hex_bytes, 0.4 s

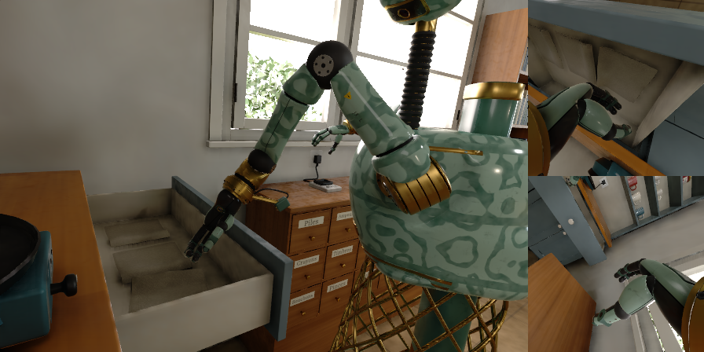R 235 133 1139, -48 87 15, -82 -38 -42, 72, tips 13 -3 104, 18 82 105, 4 82 105. L -91 248 476, -28 43 -86, 58 -64 -51, 30, tips 13 -18 104, 17 -61 105, 4 -60 105. Camera 1088, 2 22 97, 100 -7 0

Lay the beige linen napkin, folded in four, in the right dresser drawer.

7FF80880480080080019A8008008008008008008008008006E195D72E8008008009EA800800800800800800800800800
